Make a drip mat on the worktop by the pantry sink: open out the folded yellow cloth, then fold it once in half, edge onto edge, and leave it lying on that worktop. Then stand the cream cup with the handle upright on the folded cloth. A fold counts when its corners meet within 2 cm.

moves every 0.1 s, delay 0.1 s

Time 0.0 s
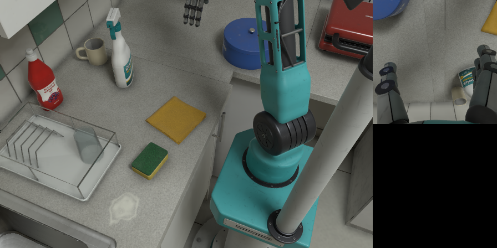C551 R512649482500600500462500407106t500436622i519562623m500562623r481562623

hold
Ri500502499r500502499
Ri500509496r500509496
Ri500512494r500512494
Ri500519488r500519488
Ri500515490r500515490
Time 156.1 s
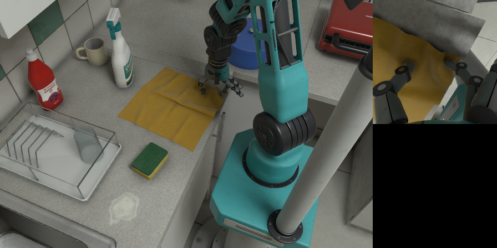C551 R526703448500600500600500494041t500464622i519585610m500520624r481586608

Rm500495500
hold
hold
hold
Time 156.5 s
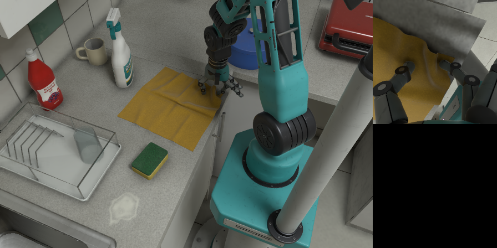C551 R526703448499600500600500494033t500464622i519585610m500512623r481586608

Rm500496500
hold
hold
hold
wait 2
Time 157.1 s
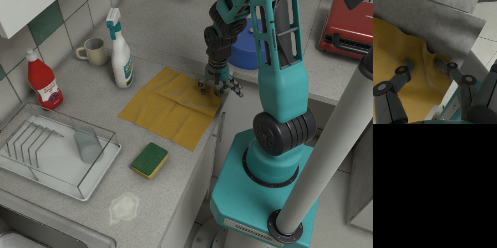C551 R526704448499600500600501494029t500464622i519585609m500508623r481586608

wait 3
R500496500
R500492500
R500487500
R500485500
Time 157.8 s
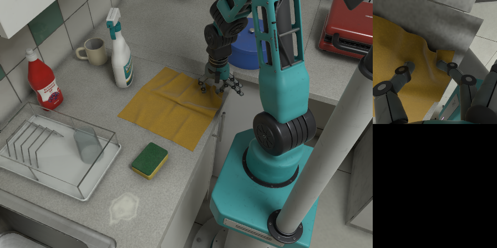C551 R526701448499600500600501494030t500464622i519585609m500508623r481586608

R500490500
R500496500
hold
hold
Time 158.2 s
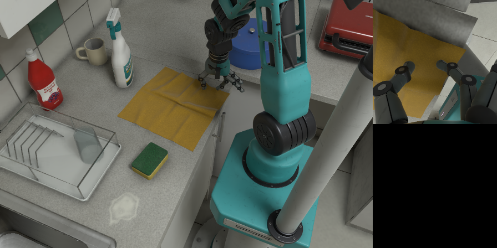C551 R526698448499600500600501494030t500464622i519585609m500508623r481586608

Rt500506500m500508500r500492506
Rm500510501r500486510
Rm500515504r500486510
Rm500515503r500485508
Rm500516502r500485507
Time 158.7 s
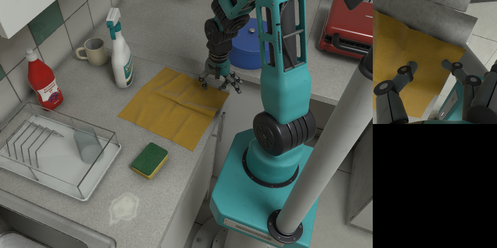C551 R526698448499600500600501494034t500468622i519585609m500518624r481575617

Rm500516501r500485506
Rm500516500r500487505
Rm500516499r500489503
Rm500516498r500492501
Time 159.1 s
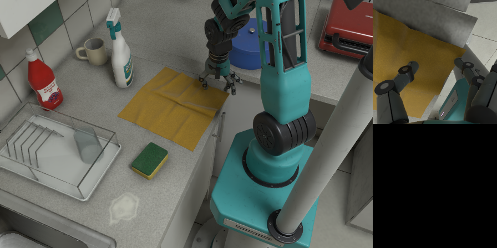C551 R526698448499600500600501494053t500469622i519585609m500537627r481558624

Rm500516497r500494500
Rm500516496r500495500
Rm500516495r500494500
R500500501m500515494r500494500
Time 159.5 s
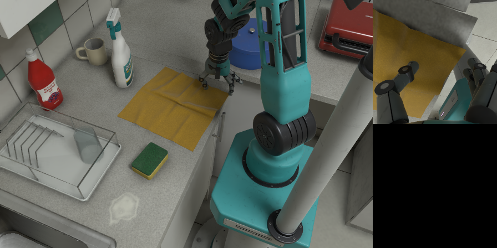C551 R526698448499600500600501494071t500470622i519585609m500556624r481549625

R500503504m500515493r500494500
R500505507500500499500m500512493r500495499
R500506509500500498500t500501500m500509495r500495499
R500506509t500502499m500507496r500496499
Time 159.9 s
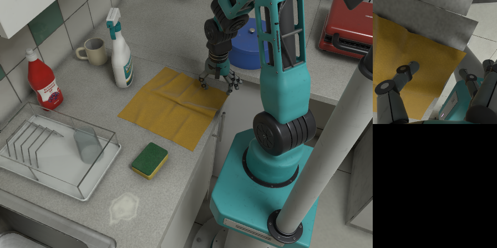C551 R526699449500600500600500495088t500470621i519585609m500573617r481542625

R500507507500501499500r500495499
R500506505t500502499m500504497r500496499
R500504502500500499500m500504497r500497499
hold
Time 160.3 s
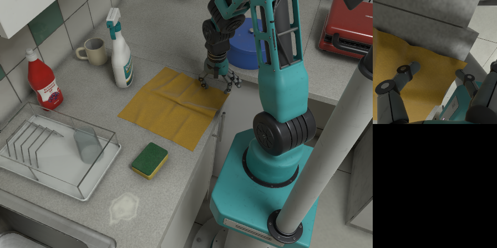C551 R526702452502600499600498494093t500472621i519585609m500580613r481536624

hold
Rm500502499
hold
R500501500501500501500
R500503501501500502500
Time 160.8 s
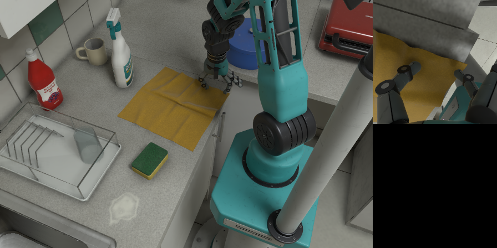C551 R526702452502600500600498494098t500473620i519585609m500585609r481535623

R500503501
R500503500
R500504500
R500504500
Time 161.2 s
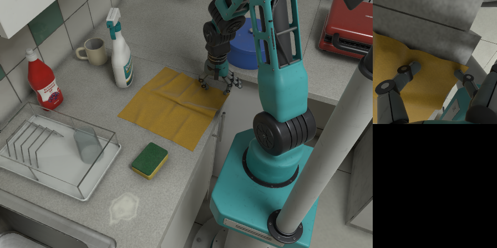C551 R526703453501600500600499494097t500473620i519585609m500585610r481535623

hold
R500500500
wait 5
R500501500499500500500
hold
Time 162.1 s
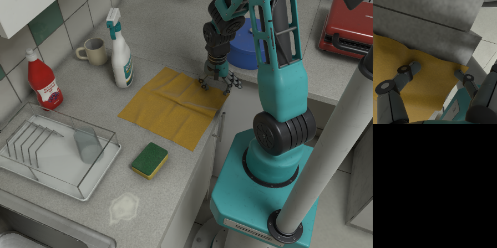C551 R526704453501600500600499494097t500473620i519585609m500585610r481535623

hold
Rr500492500
Rr500490501
Rr500490501
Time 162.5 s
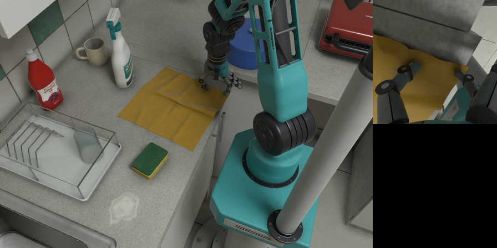C551 R526704453501600499600499494097t500473620i519585609m500585610r481534623

Rr500490501
R499501500r500490500
Rr500490500
Rr500491499
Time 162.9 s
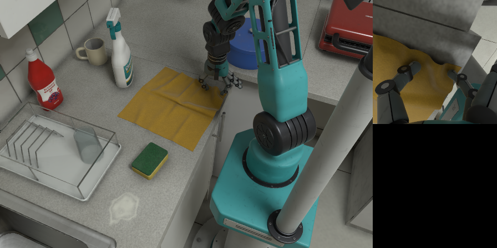C551 R526703453501600499600499494097t500473620i519585609m500585610r481523624

hold
Rr500496500
hold
Rt500499500
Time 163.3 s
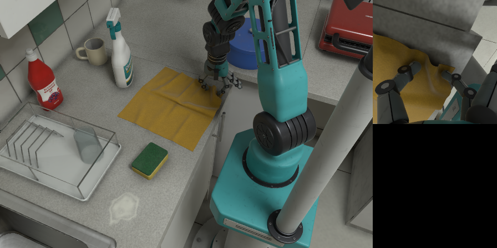C551 R526704453501600499600499494097t500473620i519585609m500585610r481514623

hold
R500501500500500501500
R500500500501500505500t500499501
R501500499501500509500
R501500499501500507500
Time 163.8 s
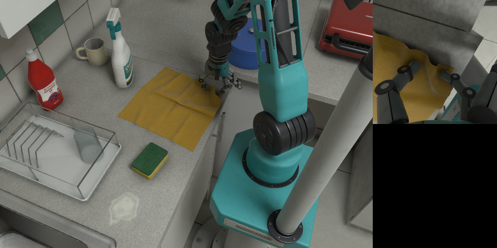C551 R526703453496600500600504494098t500472621i519585609m500585610r481513623

hold
hold
hold
Rt500484502m500495504
hold
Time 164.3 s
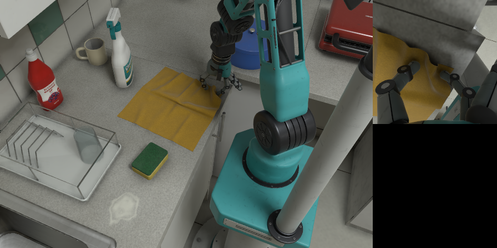C551 R526703452492600500600508494099t500471621i519585609m500585610r481513623

Rt500481500m500495504
Rt500482498m500495503
Rt500483497
Rt500486497
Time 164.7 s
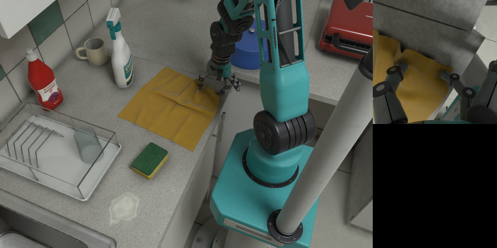C551 R526703452492600500599508494106t500450622i519585609m500578615r481513623

Rt500488498
Rt500490498
Rt500491498
Rt500491497
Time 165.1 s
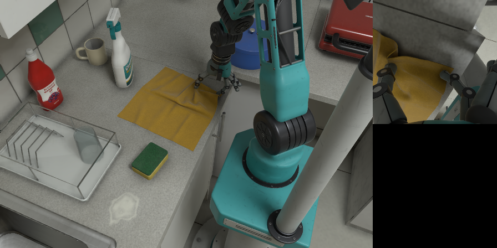C551 R526703452492600500599508494106t500436620i519585609m500576616r481513623

Rt500491496
Rt500492496
Rt500492496
hold
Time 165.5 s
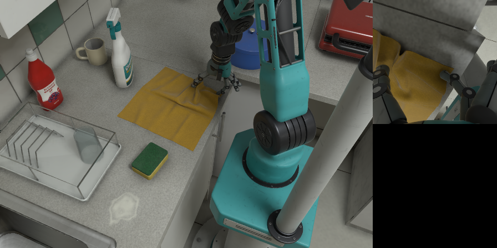C551 R526703452492600500599508494106t500427616i519585609m500576616r481513623

hold
Rt500499499
hold
R503501500
R506501500
R508501499
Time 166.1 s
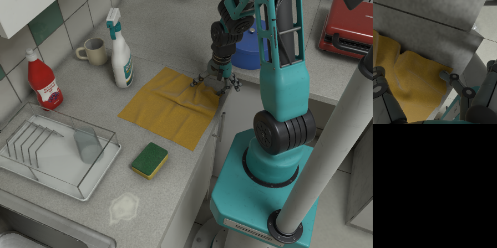C551 R527703452492600500600508494106t500423614i519585609m500576616r481512623

R508501499
R508500499
R507500499
R506501499
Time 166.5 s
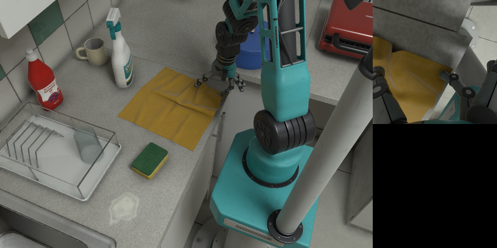C551 R530703452492600500599508494106t500423613i519585609m500576616r481512623

R505501500
hold
R501500500
R500497500
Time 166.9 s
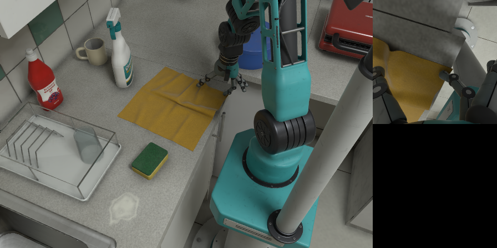C551 R532703452492600500599508494106t500423613i519585609m500576616r481511622

R500494500500499500500
R498492501500495498500
R496491502500492496500
R497494501500494496500
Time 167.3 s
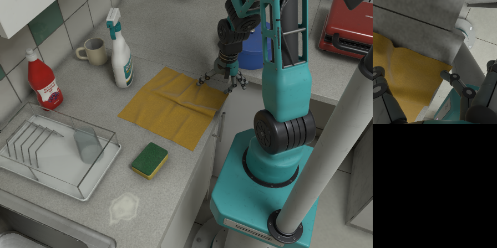C551 R531701452494600500600506499106t500423613i519585609m500576616r481513623

R499498500
hold
hold
Rt500499499i500495504m500502499r500509500
Ri500489509r500515503
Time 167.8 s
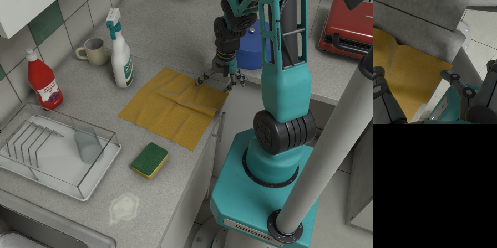C551 R531700452496600500600504502106t500422613i519585609m500576616r481514623

Ri500493506r500515503
Ri500489507r500516502
Ri500485508r500516500
Ri500485508r500516499
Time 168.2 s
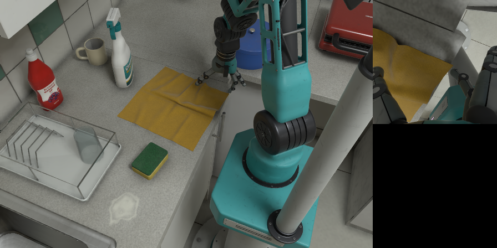C551 R531700452496600500600504502106t500422613i519572620m500578615r481532626

Ri500484507r500516498
Ri500484506r500516497
Ri500484505r500512498
Ri500483504
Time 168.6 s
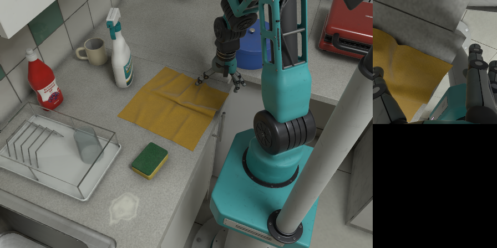C551 R531700452496600500600504502106t500422612i519551629m500578615r481551624

Ri500483503
Ri500489501
R499500499500498500500
R496500497500493500500i500499500
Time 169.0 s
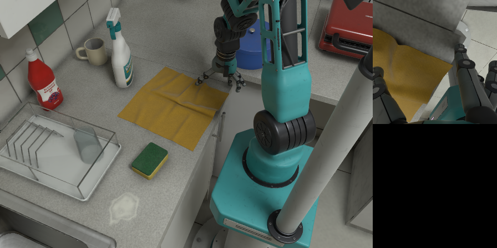C551 R531700452496600500600504503106t500422612i519532632m500578615r481555624

R493500494500487500500i500504500
R491500492500484499500
R491500491500483499500i500503500
R491500491500483499500i500499500
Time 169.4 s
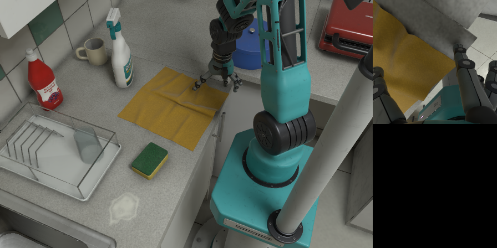C551 R528700450498600499598503522106t500422612i519533632m500578615r481555624

R491500492500483500500
R491500492500483500500i500499500
R491500492500484499500i500503500
R490501491500484499500
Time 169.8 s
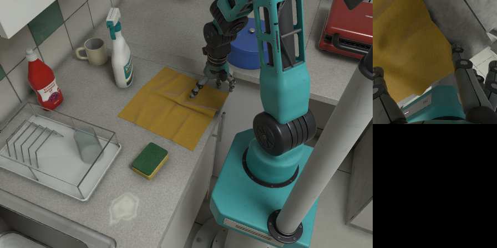C551 R524700446499600499589502546106t500422613i519530633m500578615r481555624

R491501492500484500500i500503500
R494503495501488500500i500500499
R496504497501493500500
R499503498500497500500i500501500
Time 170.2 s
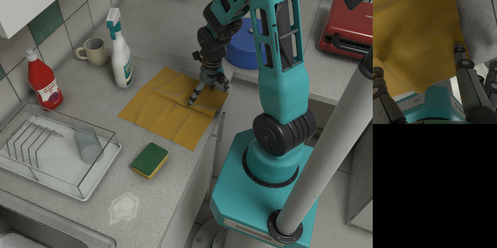C551 R521701443499600500578501563106t500422612i519531632m500578615r481555624

R500501499i500505500
Ri500505500
Ri500502500
hold
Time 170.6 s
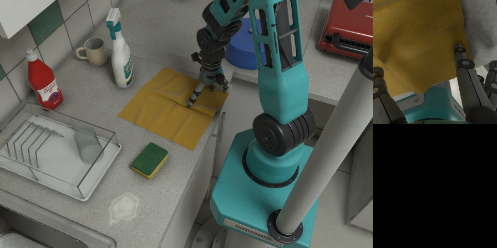C551 R520701443499600500577501564106t500422612i519533632m500578615r481555624

R500498500i500499500
R500495500
Ri500499500
Ri500498500
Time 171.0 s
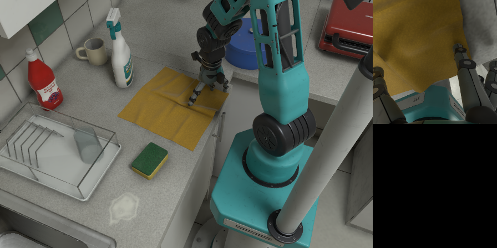C551 R520700443499600500577501564106t500422612i519532632m500578615r481555624

Ri500497500
hold
Ri500507499
Ri500507499
Ri500495500
Ri500490500
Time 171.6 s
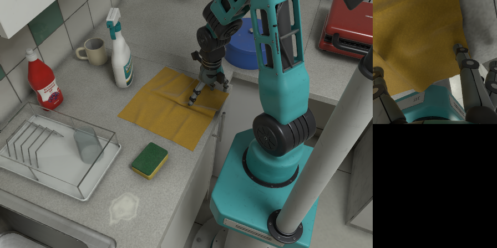C551 R520700443499600500577501564106t500422612i519534632m500578615r481555624

hold
Ri500494499
Ri500496499
Ri500496499
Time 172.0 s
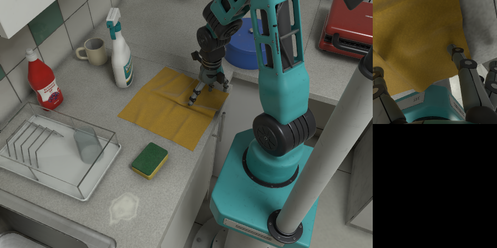C551 R520700443499600500577501564106t500422612i519522631m500578615r481555624

Ri500495499
Ri500495499
Ri500495498
Ri500496498
Ri500496498
Ri500506499
Ri500495498
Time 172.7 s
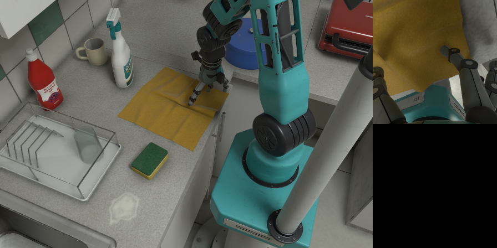C551 R520700443499600500577501564106t500422612i519514628m500578615r481555624

Ri500493497
Ri500491497
Ri500494497
Ri500495497
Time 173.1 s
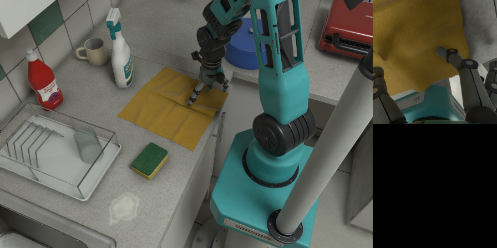C551 R520700443499600500577501564106t500422612i519508625m500578615r481555624

Ri500496497
Ri500496497
Ri500496497
Ri500496497
Ri500497497
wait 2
Ri500508504
hold
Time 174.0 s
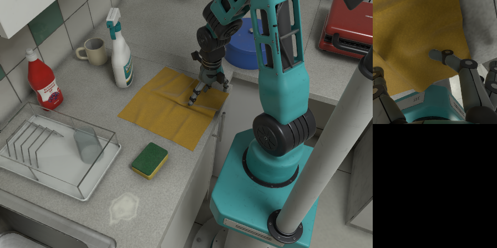C551 R520700443499600500577501564106t500422612i519500618m500578615r481555624

Ri500507504
hold
hold
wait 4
R500503500
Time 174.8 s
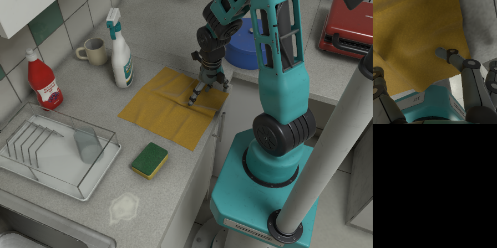C551 R520700443499600500577501564106t500422612i519508623m500578615r481555624

R500506500
R501506500
R501504500
R500502500
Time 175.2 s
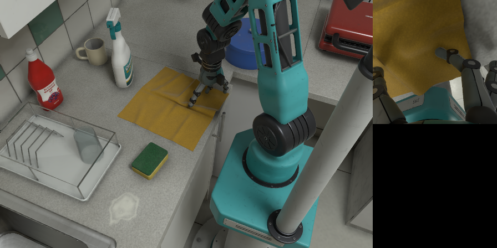C551 R521702443499600500577501564106t500422612i519508623m500578615r481555624

hold
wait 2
R500501499
R499502499
R499503499
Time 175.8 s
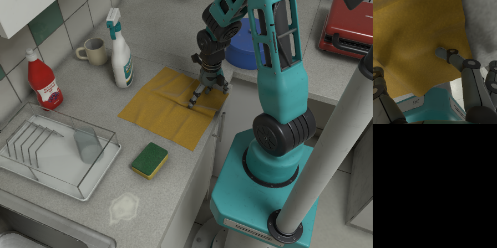C551 R520703442499600500577501564106t500422612i519508623m500578615r481555624

R500503500
R500503500
R500503500
R500500500
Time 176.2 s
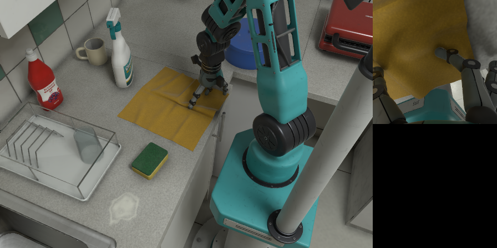C551 R520704442499600500577501564106t500422612i519507623m500578615r481555624

hold
hold
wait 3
R500501500500500499500
hold
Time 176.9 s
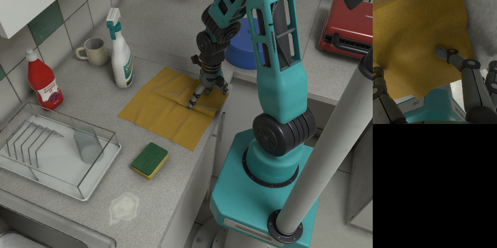C551 R520703442499600500577501564106t500422612i519507623m500578615r481556623

hold
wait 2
R500501500499500501500
R500501500498500503500
R500501500498500502500
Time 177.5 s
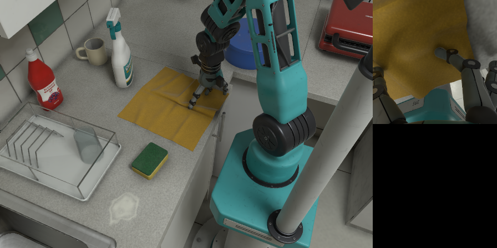C551 R520704442500600500577501564106t500422612i519507623m500578615r481556623

hold
hold
Rm500496503r500495500
Rm500490506r500492501
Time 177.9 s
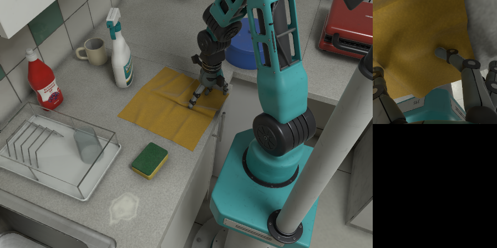C551 R520703442498600498577502564106t500422612i519507623m500578615r481556623

Rr500492501
Rr500491501
Rr500491501
hold
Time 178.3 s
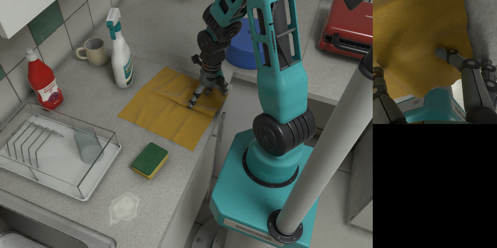C551 R520703442498600498577502564106t500422612i519507623m500569620r481551623

Rr500492500
Rr500492500
hold
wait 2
R500501500499496501500
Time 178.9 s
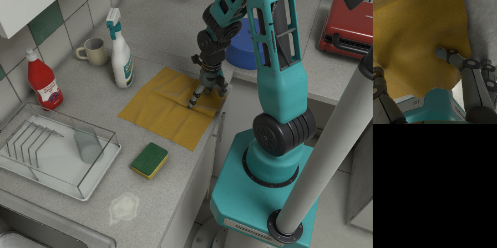C551 R520703442498600498577502564106t500422612i519507623m500569620r481544623

R501501500499493501500
R502502500500491500500
R502502500500490500500
R501501501499489501500
